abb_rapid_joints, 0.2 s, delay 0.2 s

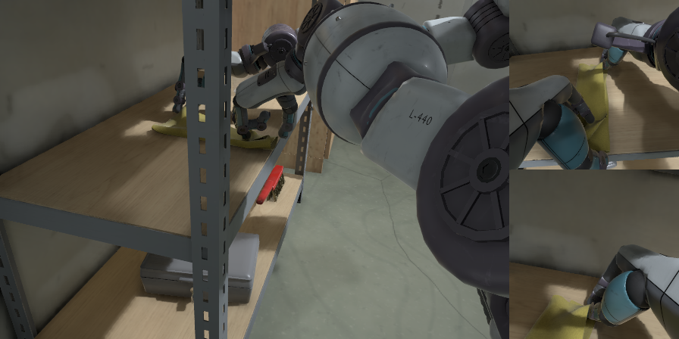R joints 32 27 -13 98 21 -24 32, 727 -235 485, 40 37 -84, 92 -16 37, 0, tips 19 47 154, 26 63 155, 9 56 79. L joints 52 15 -67 105 -9 -74 94, 526 -190 474, 0 -41 -91, -97 -23 11, 34, tips 21 -21 153, 21 -95 154, 9 -55 92. Torso joints 298. Camera 359 517 757, 22 -86 -45, -96 -27 4
T_ROB_R: MoveAbsJ [31.8,26.6,-13.2,97.6,20.5,-24.1,32.0], vmax, fine, tool0;
T_ROB_R: g_MoveTo 0.0;
T_ROB_R: Set_thumb [18.6,47.2,154.1];
T_ROB_R: Set_index [25.5,62.9,154.7];
T_ROB_R: Set_middle [8.8,56.3,78.6];
T_ROB_L: MoveAbsJ [51.8,14.9,-67.4,105.3,-8.8,-74.3,94.4], vmax, fine, tool0;
T_ROB_L: g_MoveTo 33.8;
T_ROB_L: Set_thumb [21.1,-20.8,153.0];
T_ROB_L: Set_index [21.5,-95.1,154.1];
T_ROB_L: Set_middle [8.9,-54.9,92.5];
Set_torso [297.5];

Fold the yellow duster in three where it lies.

T_ROB_R: MoveAbsJ [31.8,26.6,-13.2,97.5,20.5,-24.2,32.0], vmax, fine, tool0;
T_ROB_R: Set_thumb [22.7,68.3,147.4];
T_ROB_R: Set_index [28.4,45.0,147.9];
T_ROB_R: Set_middle [8.8,56.4,78.6];
T_ROB_L: MoveAbsJ [51.1,14.5,-67.7,105.7,-9.3,-74.8,94.6], vmax, fine, tool0;
T_ROB_L: g_MoveTo 33.2;
T_ROB_L: Set_thumb [21.2,-21.4,153.0];
T_ROB_L: Set_index [21.3,-93.6,153.8];
T_ROB_L: Set_middle [8.9,-54.9,92.6];
